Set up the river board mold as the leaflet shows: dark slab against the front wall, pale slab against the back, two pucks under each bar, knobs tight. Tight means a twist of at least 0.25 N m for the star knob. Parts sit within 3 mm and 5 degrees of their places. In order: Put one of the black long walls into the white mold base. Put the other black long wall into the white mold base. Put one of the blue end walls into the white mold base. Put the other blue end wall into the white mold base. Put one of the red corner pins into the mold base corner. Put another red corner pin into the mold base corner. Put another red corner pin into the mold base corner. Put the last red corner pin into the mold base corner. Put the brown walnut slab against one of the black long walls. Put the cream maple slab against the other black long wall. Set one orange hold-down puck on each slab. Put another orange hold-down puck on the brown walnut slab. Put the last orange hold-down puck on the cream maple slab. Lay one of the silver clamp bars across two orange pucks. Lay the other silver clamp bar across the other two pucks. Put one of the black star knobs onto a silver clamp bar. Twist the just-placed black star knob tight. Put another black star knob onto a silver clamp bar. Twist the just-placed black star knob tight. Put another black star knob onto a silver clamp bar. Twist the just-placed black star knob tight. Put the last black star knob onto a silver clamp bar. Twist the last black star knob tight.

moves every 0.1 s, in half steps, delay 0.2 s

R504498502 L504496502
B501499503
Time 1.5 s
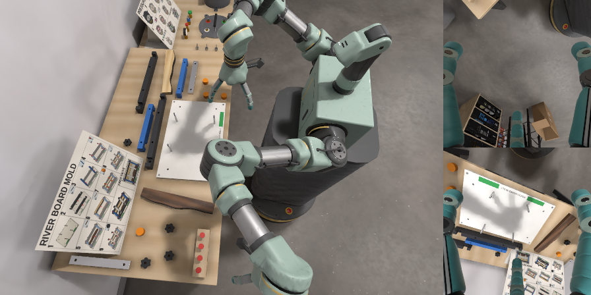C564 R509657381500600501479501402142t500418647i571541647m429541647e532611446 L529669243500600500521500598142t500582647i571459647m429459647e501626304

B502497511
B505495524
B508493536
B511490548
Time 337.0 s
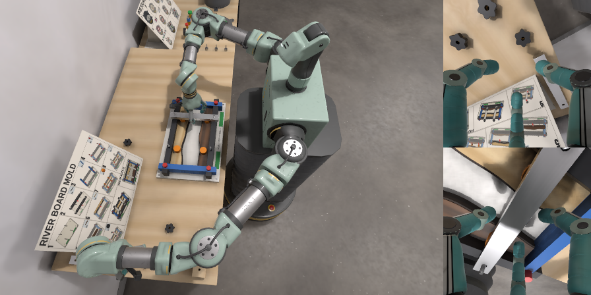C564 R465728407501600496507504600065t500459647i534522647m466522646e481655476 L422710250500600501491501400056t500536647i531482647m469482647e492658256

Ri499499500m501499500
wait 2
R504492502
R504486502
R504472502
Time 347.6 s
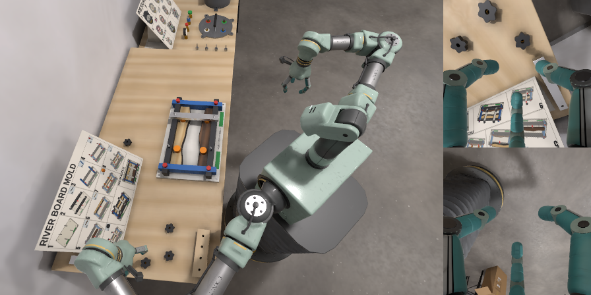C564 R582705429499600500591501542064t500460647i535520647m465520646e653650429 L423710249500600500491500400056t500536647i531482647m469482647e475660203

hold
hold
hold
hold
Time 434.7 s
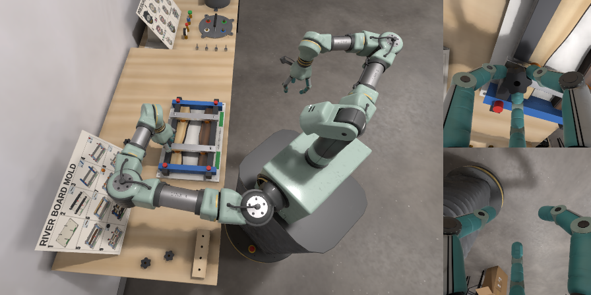C564 R583705429499600500591501541064t500460647i535520647m465520646e654650428 L438722364500600502570498571029t500522646i520488646m480489646e433654293

L502496496501606503500
L501496498501604503500
L501496498499604502500
L501496498499604502500
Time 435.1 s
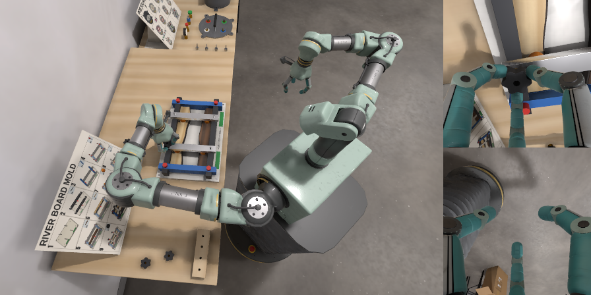C564 R583705429499600500591501541064t500460647i535520647m465520646e654650428 L438722364501600502598499519030t500522646i520488646m480488646e433652293

L501496498499604502500
L501496498502604501500
L501496498502590501500
L501496498502558501500
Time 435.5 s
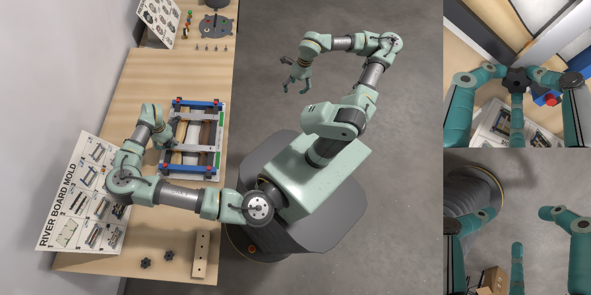C564 R583705429499600500591501541064t500460647i535520647m465520646e654650428 L438722364501600501592500461030t500522646i520488647m480488646e434649294

L501496498500528500500
hold
hold
hold
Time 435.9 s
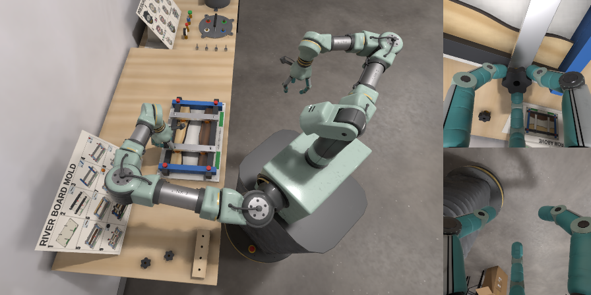C564 R583705429499600500591501541064t500460647i535520647m465520646e654650428 L438722364501600501569500428030t500522646i520488647m480488646e434648294

L501498498t500495498i494505497m507503497
Lt500498499i498502499m503501499
Lt500501500i501500500m499500500
Lt500502500i502499500m498499500
Lt500503500i503498500m497498500
Lt500503500i503498500m497498500
Lt500503500
hold
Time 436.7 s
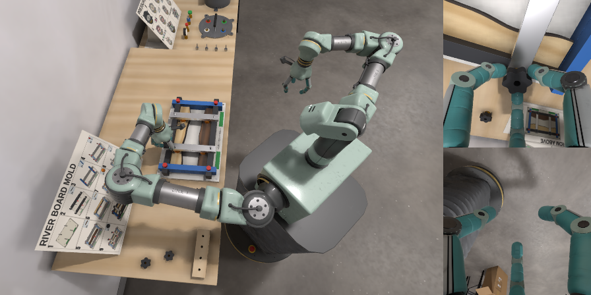C564 R583705429499600500591501541064t500460647i535520647m465520646e654650428 L438722364501600501569500428034t500525646i522487647m478488647e434648294

hold
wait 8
L502496496500488500500
L502496496500464500500
L501498498500440500500
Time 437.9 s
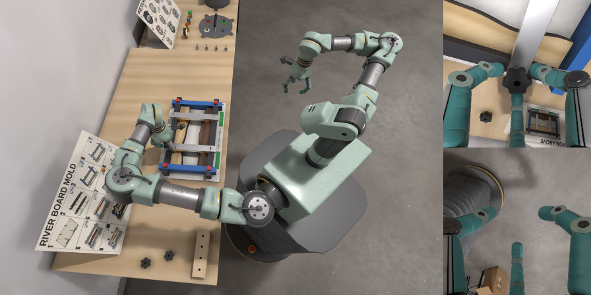C564 R583705429499600500591501541064t500460647i535520647m465520646e654650428 L438722364502600501569500428040t500528647i524486647m476486647e434648294

L499498497501426498500
L499498497501420498500
L500498496501420498500
L502498496498418499500
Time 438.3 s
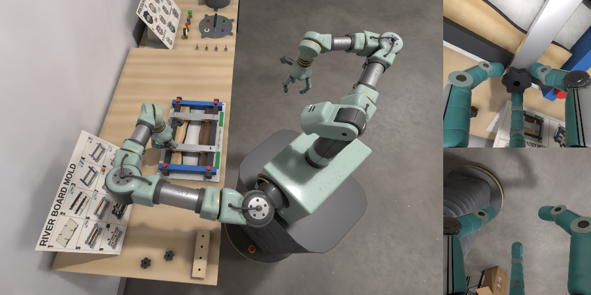C564 R583705429499600500591501541064t500460647i535520647m465520646e654650428 L438722364501600501586500448040t500528647i524486647m476486647e434649294

L501498498498420499500
L501498498500420500500
L501498498501420498500
L501498498501418498500
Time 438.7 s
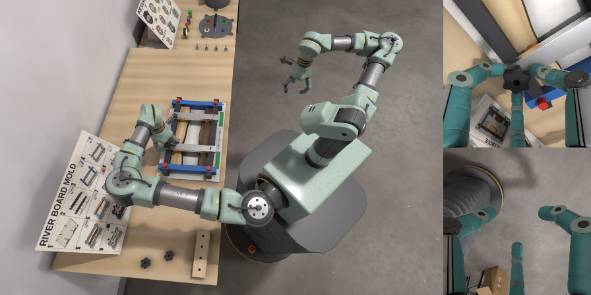C564 R583705429499600500591501541064t500460647i535520647m465520646e654650428 L438722364501600502600499492040t500528647i524486647m476486647e433650293

L501496498501418498500
L501498498500418500500
L501498498500420500500
L502498496501420498500
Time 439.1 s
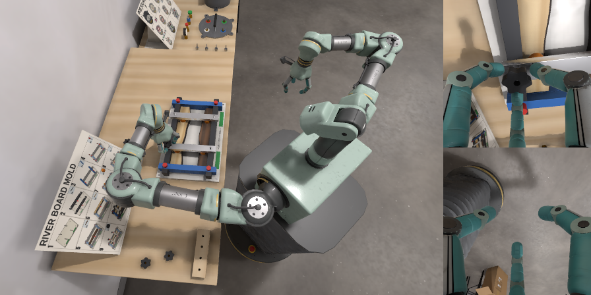C564 R583705429499600500591501541064t500460647i535520647m465520646e654650428 L438722364501600502595498532040t500528647i524486647m476486647e433652293

L499498497501420498500
L499498497501418498500
L501498498498418499500
L501498498498418499500
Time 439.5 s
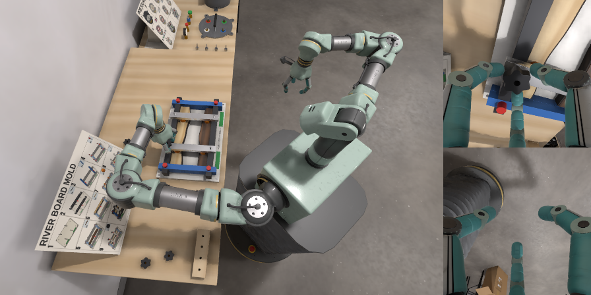C564 R583705429499600500591501541064t500460647i535520647m465520646e654650428 L438722364501600503566497575040t500528647i524486647m476486647e433654292

L501496498500420500500
L502498496501420498500
L502498496501420498500
L502498496501420498500
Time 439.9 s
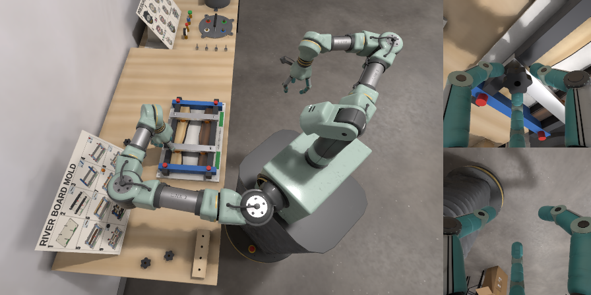C564 R583705429499600500591501541064t500460647i535520647m465520646e654650428 L437722364500600502525498597040t500528647i524486647m476486647e433656292

L501496498500420500500
L501498498498418499500
L501498498498418499500
L501498498501418498500
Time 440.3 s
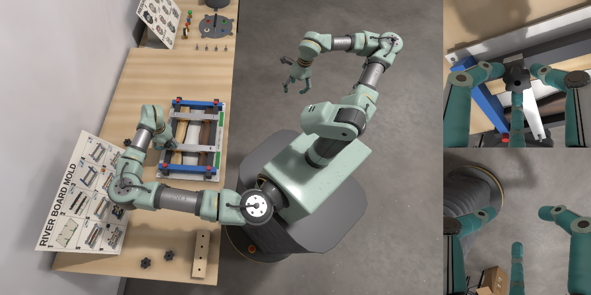C564 R583705429499600500591501541064t500460647i535520647m465520646e654650428 L437722364499600503479497598040t500528647i524486647m476486647e432658291

L501498498501432498500
L501498498501456498500
L501498498500480500500
hold
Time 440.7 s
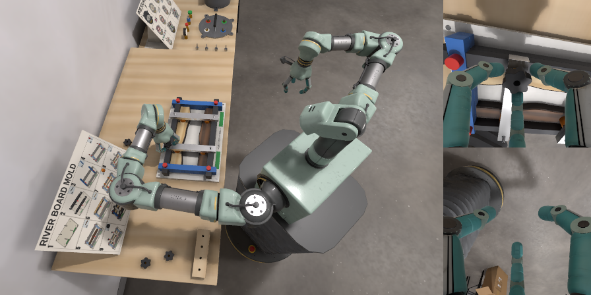C564 R583705429499600500591501541064t500460647i535520647m465520646e654650428 L437722364499600502438498578040t500528647i524486647m476486647e432660292

hold
hold
hold
hold
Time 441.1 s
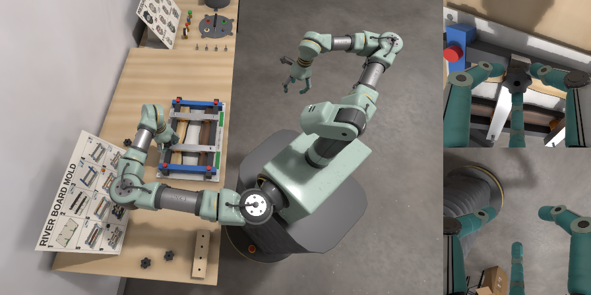C564 R583705429499600500591501541064t500460647i535520647m465520646e654650428 L437722364499600502431498572040t500528647i524486647m476486647e432661292

Lt500495500i495503500m505502500
hold
Lt500495500i495503500m505503500
Lt500495500i498501500m505503500
Lt500498500i497502499m503502499
Lt500495498i493504497m506504497
hold
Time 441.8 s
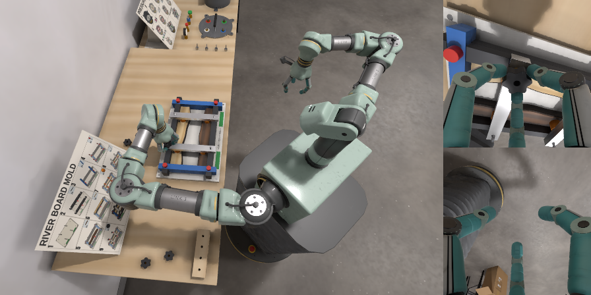C564 R583705429499600500591501541064t500460647i535520647m465520646e654650428 L437722364499600502431498573031t500523647i521488647m480488648e432661292

Lt500496498
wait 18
L502498496500514500500
L502498496500542500500
L502498496500570500500
L501496498499588502500
L501498498501592503500
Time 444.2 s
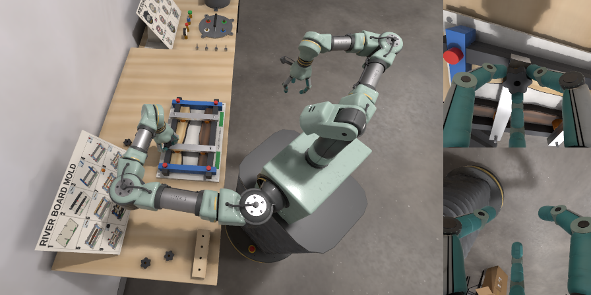C564 R583705429499600500591501541064t500460647i535520647m465520646e654650428 L437722364499600502436498577030t500523647i520488647m480489647e432660292

L501498498501594503500
L502498496502594501500
L502498496500596500500
L501498498500596500500
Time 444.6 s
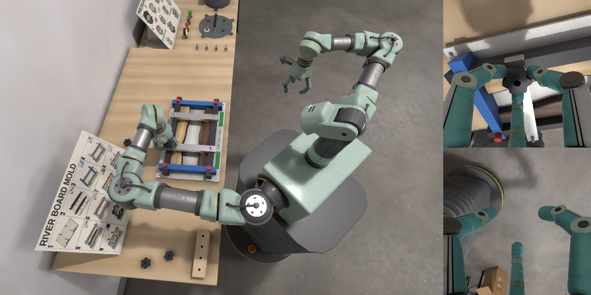C564 R583705429499600500591501541064t500460647i535520647m465520646e654650428 L437722364499600502482497598030t500523647i520488647m480489647e433658292

L501496498499594502500m507501497
L501496498501594503500
L502496496501594503500
L501498498502596501500
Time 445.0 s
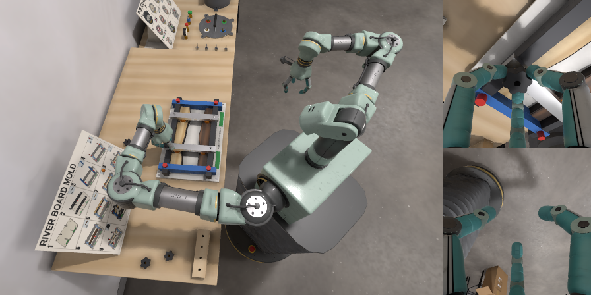C564 R583705429499600500591501541064t500460647i535520647m465520646e654650428 L438722364500600502536498593030t500523647i520488647m480489647e433656292

L501498498502596501500i495505497
L501498498500594500500
L501496498501594503500
L501496498499594502500
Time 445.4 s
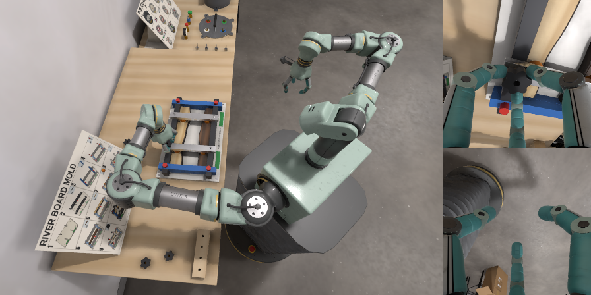C564 R583705429499600500591501541064t500460647i535520647m465520646e654650428 L438723364501600503579498561030t500523647i520488647m480488646e433654292

L501496498501596503500m506503498
L501496498500582500500
L501496498502554501500
hold
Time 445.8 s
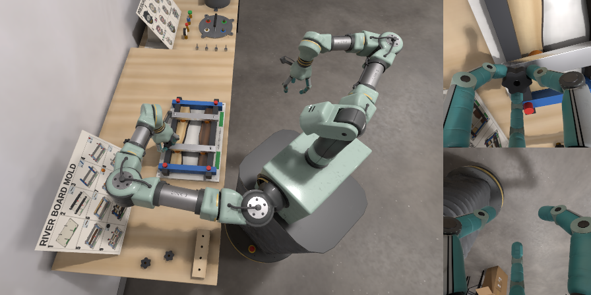C564 R583705429499600500591501541064t500460647i535520647m465520646e654650428 L438723364501600502599499512030t500523647i520488647m480488646e433651293

hold
hold
hold
Lt500498499i497502499m503501499
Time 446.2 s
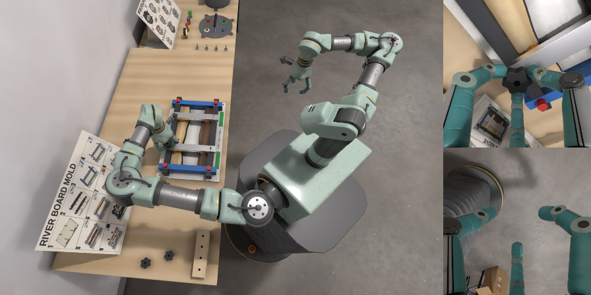C564 R583705429499600500591501541064t500460647i535520647m465520646e654650428 L438722364501600502599499488030t500523647i520488646m480489646e433651293

Lt500499500i499500500m501500500
Lt500501500i501499500m499499500
Lt500503500i503499500m498499500
Lt500504500i504498500m497498500
Li503499500
Lt500502500
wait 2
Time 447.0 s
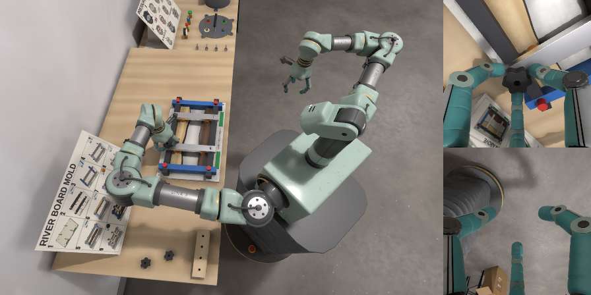C564 R583705429499600500591501541064t500460647i535520647m465520646e654650428 L438722364501600502599499489038t500527647i524487647m477487647e433650293

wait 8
L499498497497500501500t500505500i504497500m495497500
L499498497496492503500
L501498498496454503500
L501498498496410503500
L501498498499376502500
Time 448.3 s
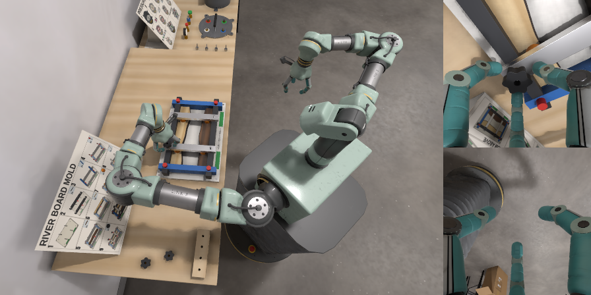C564 R583705429499600500591501541064t500460647i535520647m465520646e654650428 L438722364501600501600499491048t500532647i528484647m472484647e433650294

L501498498500362500500
L501498498502358501500
L502498496500356500500
L502498496500356500500
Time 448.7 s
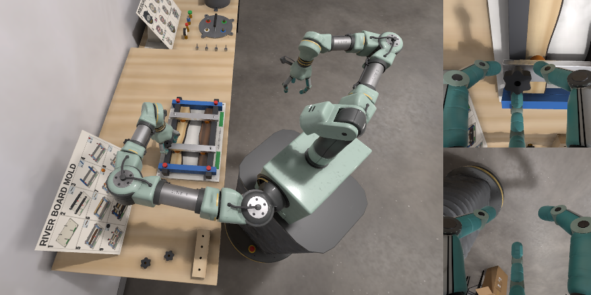C564 R583705429499600500591501541064t500460647i535520647m465520646e654650428 L438722364499600500589501546050t500533647i528483647m471483647e433652294

L502498496500358500500
L501498498500358500500
L501498498500358500500
L501498498500356500500
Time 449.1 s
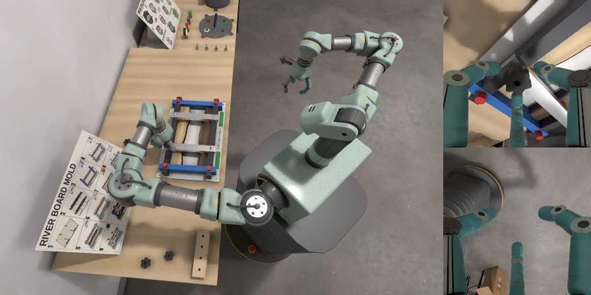C564 R583705429499600500591501541064t500460647i535520647m465520646e654650428 L438723364500600500517500598050t500533647i528483647m471483647e433656294

L500498496500356500500
L502498496500358500500
L499496497500358500500
L501498498500358500500
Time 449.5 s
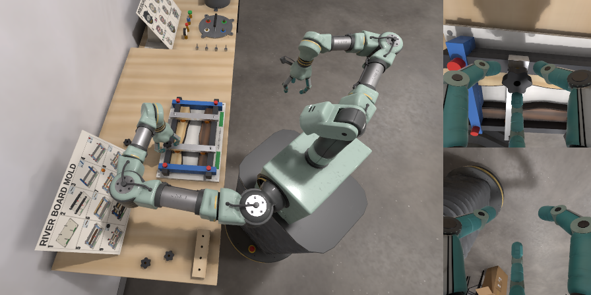C564 R583705429499600500591501541064t500460647i535520647m465520646e654650428 L437723364500600499440501580050t500533647i528483647m471483647e433659293

L501498498500356500500
L501498498500356500500
L502496496500358500500
L502496496500358500500
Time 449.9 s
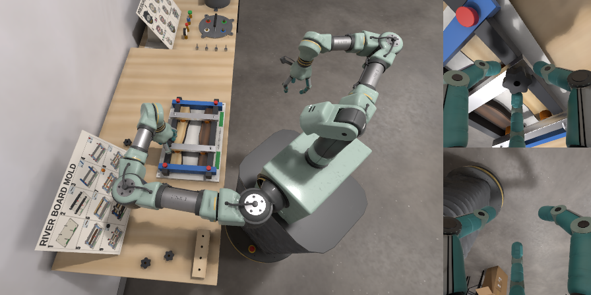C564 R583705429499600500591501541064t500460647i535520647m465520646e654650428 L437722364501600500401501511050t500533647i528483647m471483647e433664293

L502498496500358500500
L501498498500358500500
L501498498500358500500e505538512
L501498498500358500500
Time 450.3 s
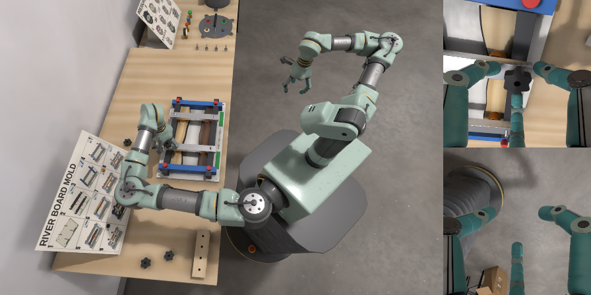C564 R583705429499600500591501541064t500460647i535520647m465520646e654650428 L437722363501600500424500435050t500533647i528483647m471483647e433668293

L501498498500356500500
L500498500500356500500
L501498498500364500500
L501498498500402500500
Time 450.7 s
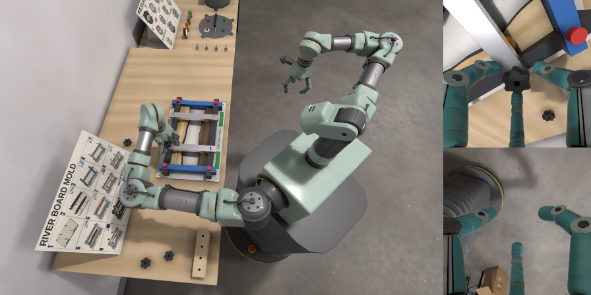C564 R583705429499600500591501541064t500460647i535520647m465520646e654650428 L438722364500600500495500400050t500533647i528483647m471483647e434674294

hold
hold
hold
L501498498500500500500
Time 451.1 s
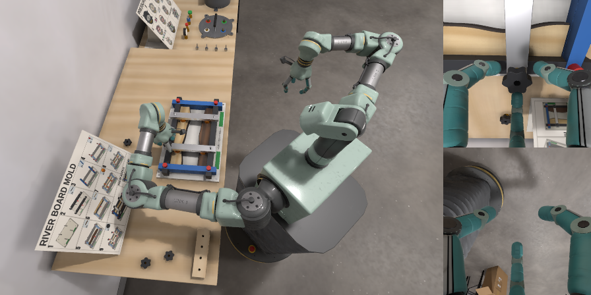C564 R583705429499600500591501541064t500460647i535520647m465520646e654650428 L438722364500600500546500411050t500533647i528483647m471483647e434678295

hold
Lt500494500i495503500m505503500
hold
Lt500494500i495503500m505503500
Lt500494500i495503500m505503500
Lt500495500i495503500m505503500
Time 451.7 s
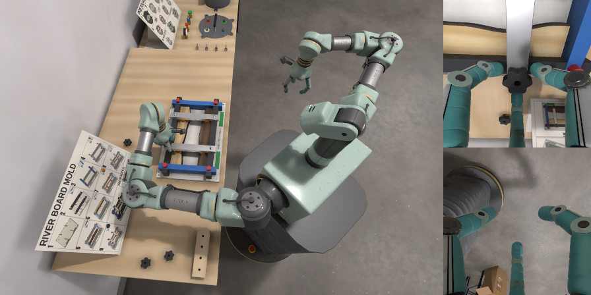C564 R583705429499600500591501541064t500460647i535520647m465520646e654650428 L438722364500600500547500412041t500528647i524486647m475486647e434678295

Lt500494500i495503500m505503500
Lt500500499i495503500m505503500
Lt500496498i496503498m505503498
Lt500491496i490506494m511506494
Lt500486494i484509491m516509491
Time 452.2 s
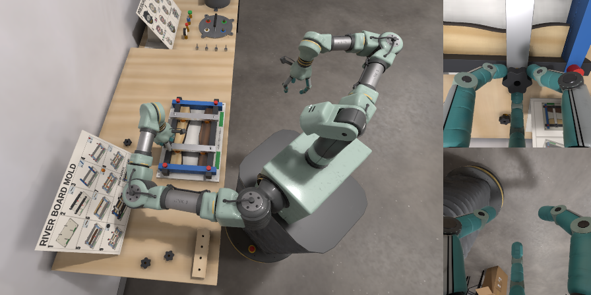C564 R583705429499600500591501541064t500460647i535520647m465520646e654650428 L438722364500600500547500412031t500524647i520488648m480488648e434678295

Lt500485494i483509491m517509491
Lm516509492
hold
Lt500487495m516510492
Li484510492
hold
L499496497500506500500
L501496498500536500500
L501498498500572500500
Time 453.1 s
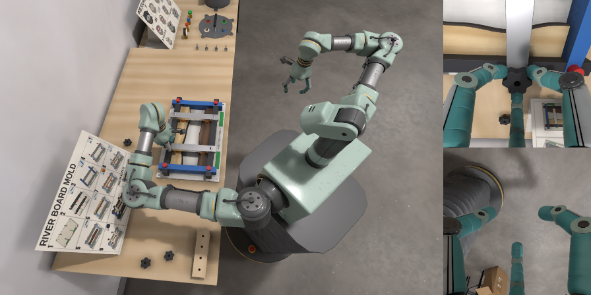C564 R583705429499600500591501541064t500460647i535520647m465520646e654650428 L438722364500600500547500412028t500522646i519489646m481489647e434678295

L499498497500602500500
L499498497500614500500
L499498497500616500500
L499498497500616500500
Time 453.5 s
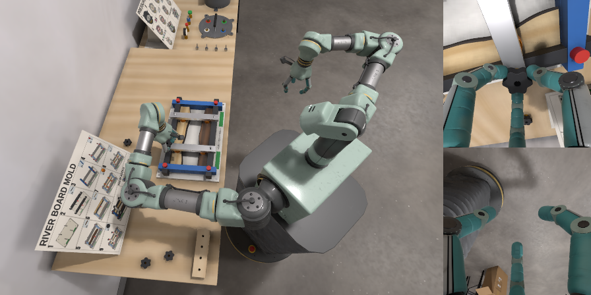C564 R583705429499600500591501541064t500460647i535520647m465520646e654650428 L438723364500600500509500400028t500522647i519489646m480489647e434676295

L499498497501616498500
L499498497501616498500
L501498498501616498500
L501498498502616501500
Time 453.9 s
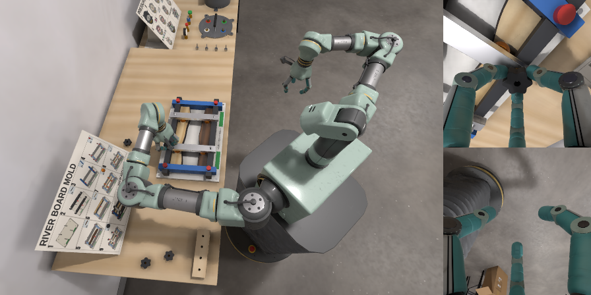C564 R583705429499600500591501541064t500460647i535520647m465520646e654650428 L438723364501600499445500416028t500522647i519489646m481489647e433671294

L501500498502616501500
L501500498500616500500
L501498498500616500500
L501498498500616500500
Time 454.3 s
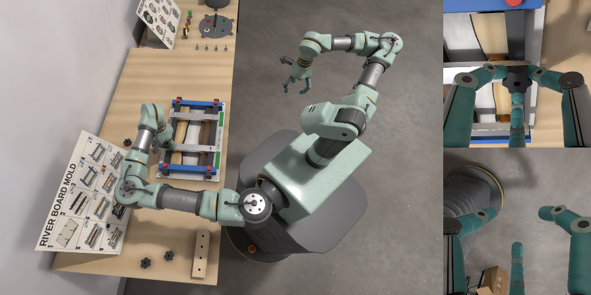C564 R583705429499600500591501541064t500460647i535520647m465520646e654650428 L437723364500600500408500460028t500522646i519489646m481489647e433667293

L501498498500616500500
L501498498500616500500
L501498498500616500500
L501498498500616500500
